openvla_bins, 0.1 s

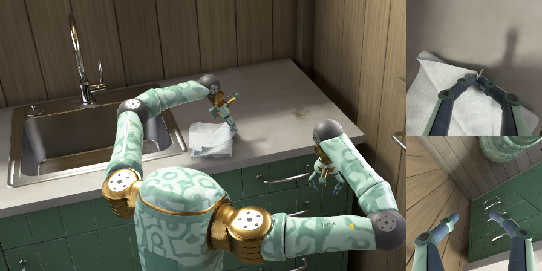R 298 133 1398, 10 79 60, -96 -8 26, 36, tips 0 -24 97, 0 23 97. L 89 -28 1777, 42 68 60, 41 45 -79, 0, tips 0 9 96, 0 -2 97. Camera 1856, -7 -85 -52

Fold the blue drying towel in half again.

128 128 128 128 128 128 111 128 128 128 128 128 128 126 127 129 124 125 123 0 128 128 128 128 128 128
